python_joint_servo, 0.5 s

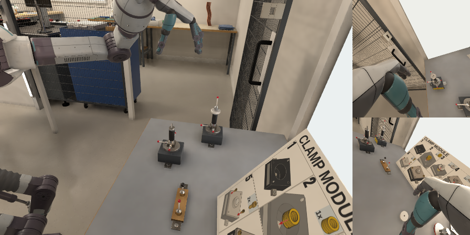R joints 5 64 53 117 80 -80 -3, 533 -608 90, 0 0 -100, 99 17 0, 79, tips 21 -10 153, 21 126 154, 8 55 93. L joints 120 21 -48 100 52 -115 56, 774 14 335, 0 0 -100, -100 0 0, 119, tips 21 14 152, 30 -130 154, 6 -130 154. Torso joints 285. Base. Camera 582 -694 496, 22 83 -52, 97 -24 3
right.servo_j([0.088, 1.119, 0.925, 2.036, 1.391, -1.390, -0.058])
right.gripper.move(0.079)
right.move_thumb(0.021, -0.010, 0.153)
right.move_index(0.021, 0.126, 0.154)
right.move_middle(0.008, 0.055, 0.093)
left.servo_j([2.101, 0.366, -0.842, 1.753, 0.900, -2.004, 0.972])
left.gripper.move(0.119)
left.move_thumb(0.021, 0.014, 0.152)
left.move_index(0.030, -0.130, 0.154)
left.move_middle(0.006, -0.130, 0.154)
torso.move(0.285)
base.move(0.000, 0.000, 0.000)

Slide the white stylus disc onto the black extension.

right.servo_j([0.083, 1.103, 0.888, 2.010, 1.371, -1.350, -0.090])
right.gripper.move(0.058)
right.move_thumb(0.021, 0.005, 0.153)
right.move_index(0.021, 0.107, 0.155)
right.move_middle(0.009, 0.054, 0.092)
